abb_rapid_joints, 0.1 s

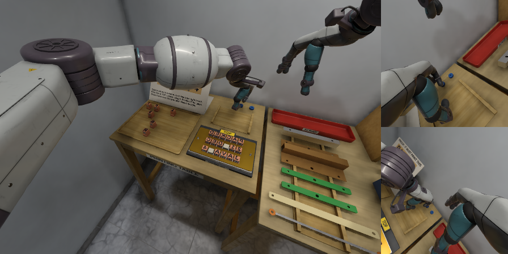R joints 87 64 -28 119 -116 94 -142, 685 -369 254, 0 0 -100, 100 0 0, 119, tips 21 -14 152, 30 130 154, 6 130 154. L joints 124 8 -97 84 67 -54 43, 784 -262 72, 0 0 -100, -75 66 1, 25, tips 24 -26 133, 25 -90 135, 9 -54 92. Torso joints 343. Base. Head -3 46. Camera 243 -4 494, 70 -3 -72, -5 -100 0
T_ROB_R: MoveAbsJ [87.0,64.3,-27.6,119.0,-115.7,94.5,-142.2], vmax, fine, tool0;
T_ROB_R: g_MoveTo 119.0;
T_ROB_R: Set_thumb [21.3,-13.5,151.9];
T_ROB_R: Set_index [29.9,129.6,153.6];
T_ROB_R: Set_middle [5.7,130.3,154.5];
T_ROB_L: MoveAbsJ [123.6,8.2,-96.9,83.7,66.8,-54.1,43.1], vmax, fine, tool0;
T_ROB_L: g_MoveTo 25.4;
T_ROB_L: Set_thumb [23.8,-26.5,133.2];
T_ROB_L: Set_index [24.6,-90.3,135.5];
T_ROB_L: Set_middle [8.6,-54.3,92.4];
Set_torso [342.7];
Set_base [0.0,0.0,0.0];
Set_head [-2.8,45.8];

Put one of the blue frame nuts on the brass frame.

T_ROB_R: MoveAbsJ [86.9,64.3,-27.6,119.0,-115.6,94.4,-142.2], vmax, fine, tool0;
T_ROB_R: Set_thumb [21.3,-13.4,152.0];
T_ROB_R: Set_index [30.0,129.5,153.6];
T_ROB_R: Set_middle [5.7,130.2,154.5];
T_ROB_L: MoveAbsJ [121.7,5.0,-96.0,75.7,69.4,-51.5,35.5], vmax, fine, tool0;
T_ROB_L: g_MoveTo 21.1;
T_ROB_L: Set_thumb [23.9,-29.5,133.0];
T_ROB_L: Set_index [24.6,-87.4,134.5];
T_ROB_L: Set_middle [8.6,-54.3,93.4];
Set_base [-0.1,0.0,0.0];
